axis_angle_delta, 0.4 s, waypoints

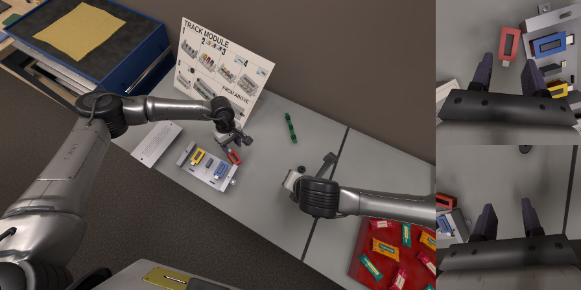R 362 -206 164, 36 -9 -93, -25 -97 0, 41. L 458 21 87, -29 -32 -90, -74 67 0, 47. Base. Head 14 69. Camera 214 14 712, 35 9 -93, 25 -97 0

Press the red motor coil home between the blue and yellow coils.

right position: 0.0 0.0 0.0
left position: -0.2 -0.2 -1.8; rotation: 0.56 -0.68 -0.47 0.5
base: 0.0 0.0 0.0
